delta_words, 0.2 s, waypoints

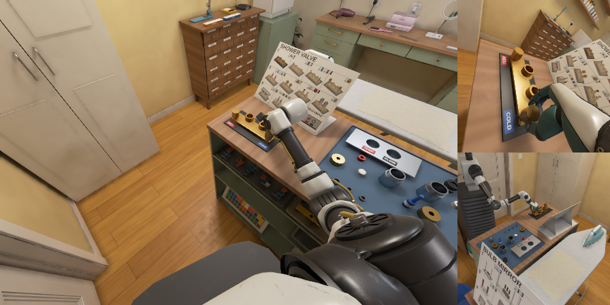R 181 576 585, 0 100 0, -13 0 99, 27, tips 14 26 124, 25 68 125, 7 68 125, -9 41 57, -21 40 52. Base. Head -25 50. Camera 643, 0 77 63, 100 0 0

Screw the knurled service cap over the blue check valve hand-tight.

R away 1 cw 28 close 15t505529489i497484495m499486495r499501499l500500500 E500500
